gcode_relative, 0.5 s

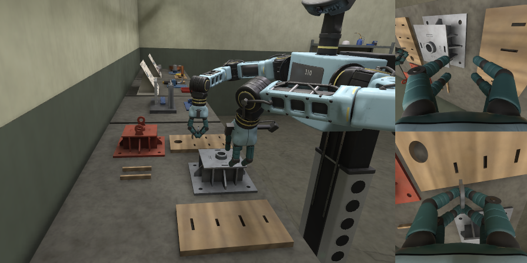R 444 -223 93, 1 0 -100, -99 17 -1, 0, tips 19 -8 130, 19 8 131, -19 7 129, -19 -3 129. L 391 171 180, -1 -43 -90, 1 90 -43, 40, tips 19 28 131, 19 -28 131, -19 -28 131, -19 28 132. Base. Camera 607 815 498, -14 -93 -35, -99 14 3

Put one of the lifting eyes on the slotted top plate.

T1 G91 G1 X-14.3 Y120.1 Z30.5 A0.1 B0.0 C-34.1 S0.0
T2 G91 G1 X0.0 Y0.3 Z-0.1 A0.0 B0.0 C0.0 S39.5
